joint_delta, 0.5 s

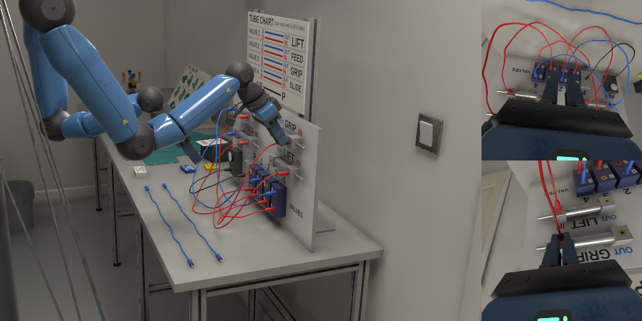R joints -9 24 99 -5 -89 7, 664 -144 307, 57 0 -82, 0 100 0, 11. L joints -35 -4 118 -19 -85 31, 469 35 217, 58 0 -81, 0 100 0, 19. Torso joints 820. Base. Camera 30 -1515 734, 33 89 -31, 94 -35 2

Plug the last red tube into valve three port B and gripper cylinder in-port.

R503511478501528499490 L503504494502502498500
